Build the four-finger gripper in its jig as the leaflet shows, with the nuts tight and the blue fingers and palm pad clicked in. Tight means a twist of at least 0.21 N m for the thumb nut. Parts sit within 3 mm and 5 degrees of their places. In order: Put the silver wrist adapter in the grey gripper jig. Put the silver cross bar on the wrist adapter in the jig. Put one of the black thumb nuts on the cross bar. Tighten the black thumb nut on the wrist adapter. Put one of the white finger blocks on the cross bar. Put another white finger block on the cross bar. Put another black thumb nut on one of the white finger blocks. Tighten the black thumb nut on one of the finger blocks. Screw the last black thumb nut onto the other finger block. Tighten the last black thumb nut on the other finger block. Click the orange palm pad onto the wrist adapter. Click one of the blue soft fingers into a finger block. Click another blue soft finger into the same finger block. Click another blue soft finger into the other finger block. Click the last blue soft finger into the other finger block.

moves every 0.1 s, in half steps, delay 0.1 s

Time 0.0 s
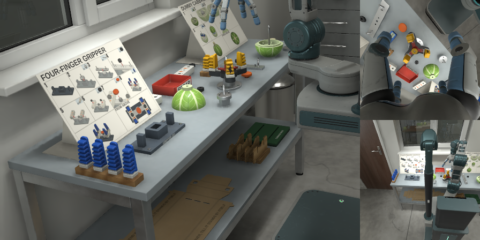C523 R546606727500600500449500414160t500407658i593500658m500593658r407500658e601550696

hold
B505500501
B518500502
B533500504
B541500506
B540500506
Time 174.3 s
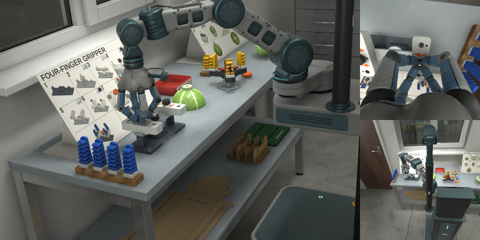C523 R460646608500600500403500475021t500479654i519500656m500519654r481500655e530575626

R502498501499610502500
R502498501499612502500e505510494
R500498503500612500500
R502498501500612500500
R502498501500612500500
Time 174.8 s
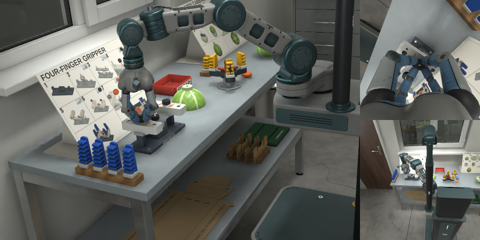C523 R461646608500600500429500570021t500479654i519500656m500519654r481500655e531577625

R502498501499612502500
R500498500499612502500
R502498501500612500500
R500498500500612500500e501512493
R502498501500612500500
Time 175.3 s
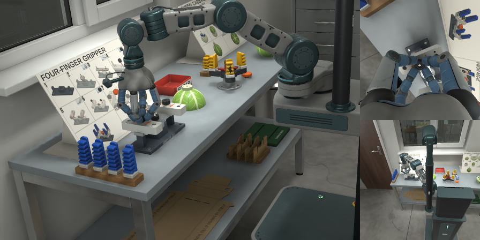C523 R461646608500600500514500599021t500479654i519500656m500519654r481500655e531578624

R503498500500604500500t500516491i470500481m500472482r529500481
R502498501500566500500t500506497i489500495m500490495r511500495
R500498500500516500500t500499500i501500500m500501500r499500500
R500498500500458500500
R500500500500412500500
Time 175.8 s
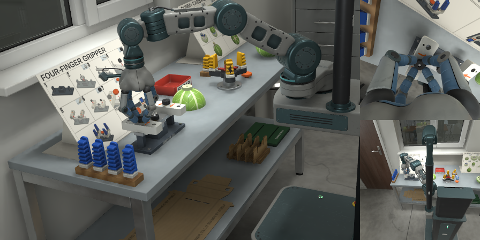C523 R461646608500600500571500570025t500477655i521500656m500521655r479500656e531580623

R500500500500392500500e499496502
R500500500500388500500i498500499m500498499r502500499
R501500498500388500500t500502499
R500498500500388500500i497500499m500497499e500494503
R500500500500388500500r502500499
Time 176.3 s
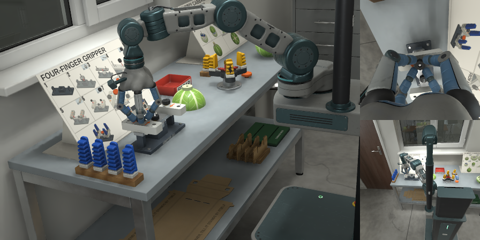C523 R461646608500600500491500600025t500477655i522500656m500521655r478500656e531578624

R500500500500388500500i496500499r503500499
R500498500500388500500e497496503
R501500498500388500500t500502499i496500498m500496498
R501500498500388500500t500503500r503500499
R500500500501390498500i495500498
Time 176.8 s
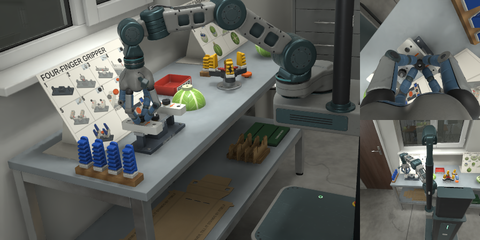C523 R461646608500600500406500533025t500477654i521500656m500521655r479500656e531576625

R500500500501390498500r504500499
R502500501500388500500t500502499i495500498m500495498e500494503
R502500501500388500500
R502500501500388500500i494500497r504500498
R502500501500388500500
